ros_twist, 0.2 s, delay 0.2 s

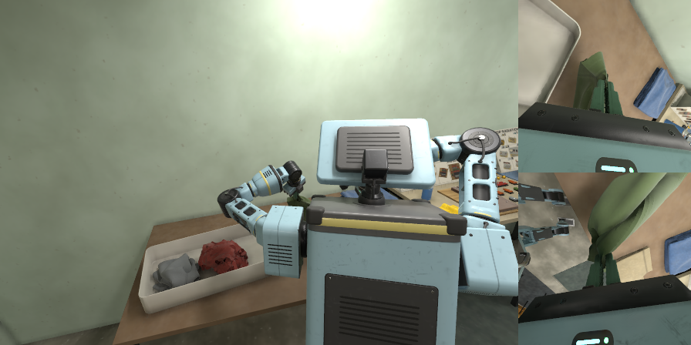R 318 -20 330, 15 0 -99, 95 28 14, 7. L 541 279 268, 48 0 -88, 70 -60 38, 4. Base. Camera -587 117 906, 88 27 -40, 25 -96 -9

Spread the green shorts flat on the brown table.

right_twist: {linear: {x: -0.002, y: 0.003, z: -0.002}, angular: {x: -0.01, y: 0.01, z: 0.01}}
right_gripper: {position: 0.005}
left_twist: {linear: {x: 0.003, y: -0.001, z: -0.003}, angular: {x: 0.01, y: 0.00, z: -0.01}}
left_gripper: {position: 0.003}
cmd_vel: {linear: {x: 0.000, y: 0.000}, angular: {z: 0.00}}
